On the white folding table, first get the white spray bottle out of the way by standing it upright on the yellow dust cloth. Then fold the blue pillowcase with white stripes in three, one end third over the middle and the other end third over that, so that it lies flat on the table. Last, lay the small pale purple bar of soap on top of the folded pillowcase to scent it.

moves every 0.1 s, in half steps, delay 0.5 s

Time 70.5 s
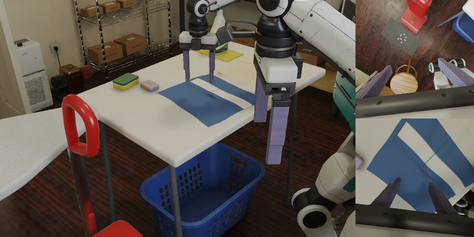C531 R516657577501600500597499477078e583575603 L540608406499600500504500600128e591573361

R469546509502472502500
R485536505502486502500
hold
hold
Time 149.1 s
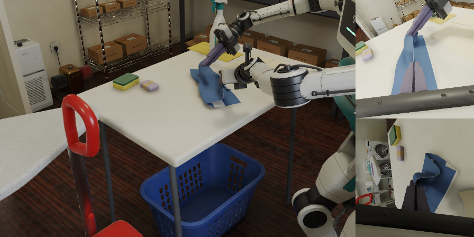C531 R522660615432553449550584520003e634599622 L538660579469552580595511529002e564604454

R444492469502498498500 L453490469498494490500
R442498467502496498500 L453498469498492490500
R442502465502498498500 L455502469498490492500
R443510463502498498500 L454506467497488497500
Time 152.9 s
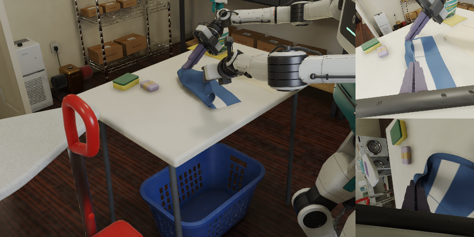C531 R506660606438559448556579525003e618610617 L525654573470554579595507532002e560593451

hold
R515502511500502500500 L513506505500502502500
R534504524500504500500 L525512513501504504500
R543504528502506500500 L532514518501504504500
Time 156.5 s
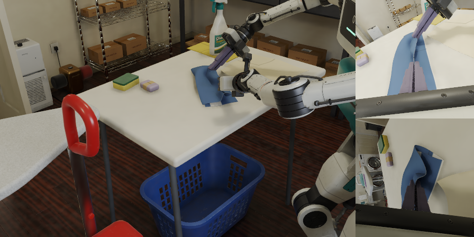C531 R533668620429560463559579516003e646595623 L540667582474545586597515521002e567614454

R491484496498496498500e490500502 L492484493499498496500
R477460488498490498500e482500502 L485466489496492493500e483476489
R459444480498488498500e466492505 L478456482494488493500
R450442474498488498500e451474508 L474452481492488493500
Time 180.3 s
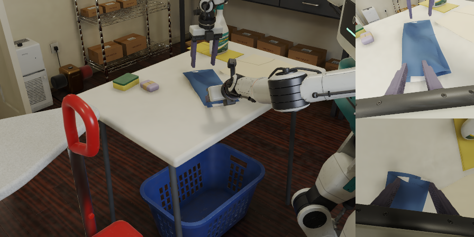C531 R524667635493599509595504530075e585558600 L531671568478556580597502526040e561604447

R500502500
hold
hold
hold
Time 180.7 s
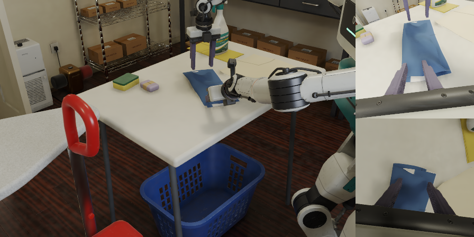C531 R523667628496599510595501531069e584558598 L531672568478556580597502526040e561604447

R500500500500500500493
hold
R498500500500500500495
hold
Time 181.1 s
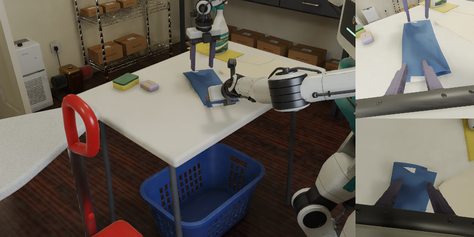C531 R523668628496599510595501530062e584558598 L531671568478556580597502526040e561604447

R500502500
hold
hold
Re509508512
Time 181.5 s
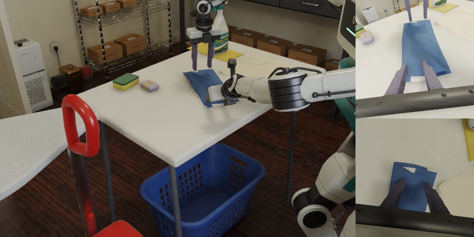C531 R523667628496599510595501530050e584558598 L531671568478556580597502526040e561604447

Re515516523
Re520518526
Re522522528
Re520524526
Re517524523
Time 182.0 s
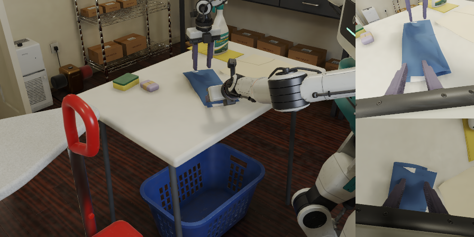C531 R523667628496599510595501531050e584558599 L531672568478556580597502526040e561604447

Re516518517
hold
hold
R482492494505490505460
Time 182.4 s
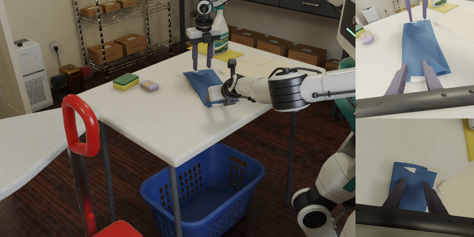C531 R523667628496599510595501530050e589563605 L531671568478556580597502526040e561604447

R467486487513482512460
R462486486515480515460
R467490487513482514500
R472500492506490509469
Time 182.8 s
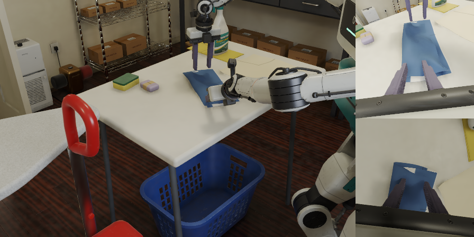C531 R523667628496599510595501530050e591565607 L531672568478556580597502526040e561604447

R476512493
R485524495
R491530498
R498530500
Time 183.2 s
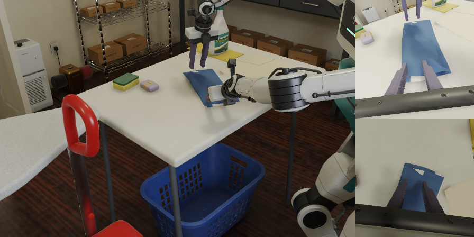C531 R516665625484597518590506543018e591561606 L531672568478556580597502526040e561604447

R500528500e488508492
R502522502e487498488
R504516501e490496490
R504510501
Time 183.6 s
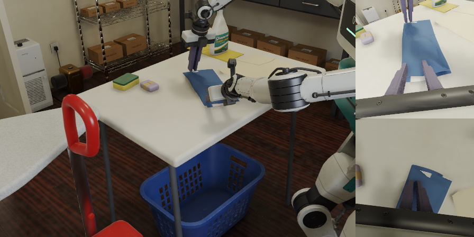C531 R512669624483597519589507544007e587564604 L531671568478556580597502526040e561604447

R502508502
R503496503
R504482501
R507460496
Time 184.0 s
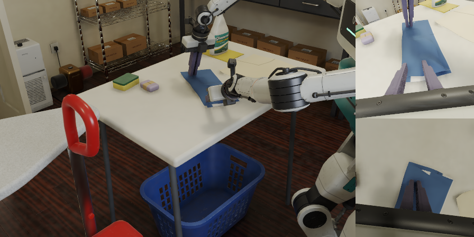C531 R512673624482597519589508545007e585565603 L531671568478556580597502526040e561604447

R509446492
R505462495
hold
hold
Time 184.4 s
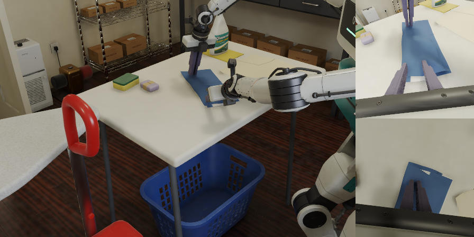C531 R513671624482597518589508545007e586563603 L531672568478556580597502526040e561604447

hold
R506474491500500500513 L501494496
R513450483500500500533 L504480491
R516440480 L509464484498500498500
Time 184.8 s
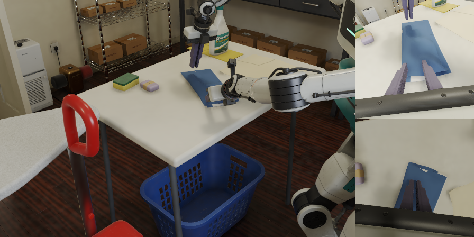C531 R514663623482597519589508545007e589558603 L531672568478556580597502526040e561604447

R517444482500500500539 L511456475495500497500
R514448487 L515456464493500497500
R512454489500500498520 L519460453491500498500
R510464490 L522468448491500498500
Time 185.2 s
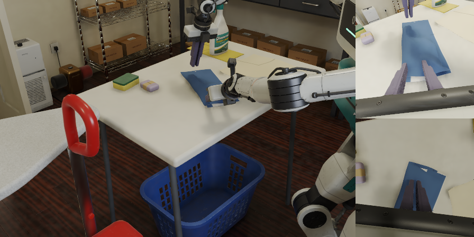C531 R515658621482597519589508545022e592554603 L531670567478556580597501526040e560603445

R509474492 L522480450491500498500
R505488497 L514492470
R502496500 L504498491
hold
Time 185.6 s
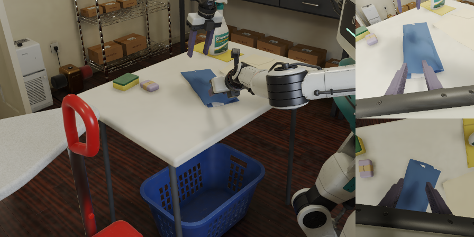C531 R518648618482597519589508545071e596548604 L534661561478559578597501526040e558598440

hold
L515504523500500498468
L526506546
L533512558
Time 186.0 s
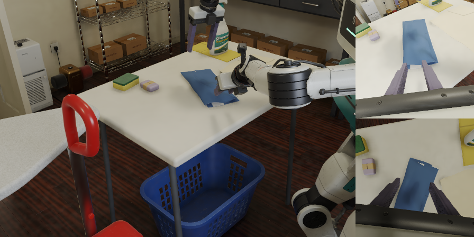C531 R520643617483597518589507545081e599545604 L537657553479563575596501526040e556593431

L533516558
L527520551
L518526539
L509536525
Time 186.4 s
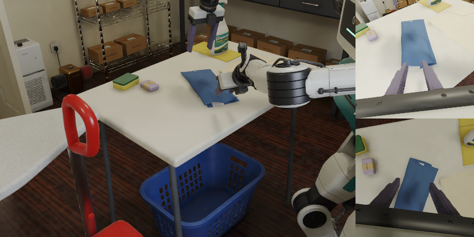C531 R519643617483597519589507545081e599545604 L539658556480563575597500526040e556593433

L505538513
L503536505
L502530502
L504520499
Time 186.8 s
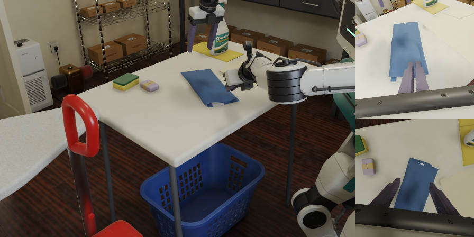C531 R520643617483597518589507545081e599545604 L546663569480564574596500526006e560599446

L503512497
hold
L502500498
L501488496
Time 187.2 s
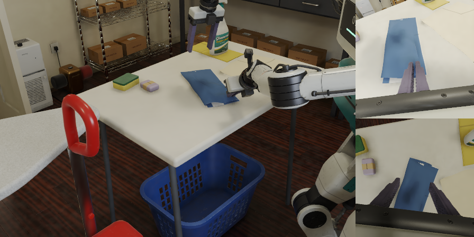C531 R520643617483597518589507545081e599545604 L546670570480563575596500526006e561603449

L500474492500500500514
L499460476
L497452458500502500534
L492454442
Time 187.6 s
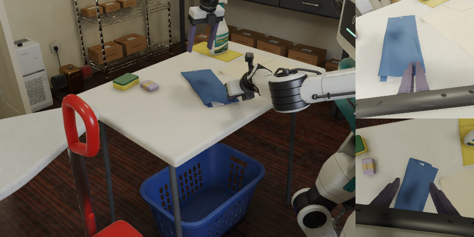C531 R519643617483597518589507545081e599545604 L547672570479563575596500526006e562605449

L488464435500500500500
L488478441
L489488457
L493496477
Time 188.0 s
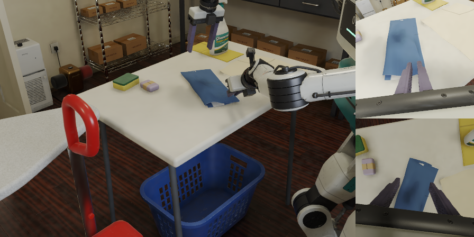C531 R520643617483597518589507545081e599545604 L547664565480563575597501526036e559600442

hold
hold
hold
L505482474498496498500
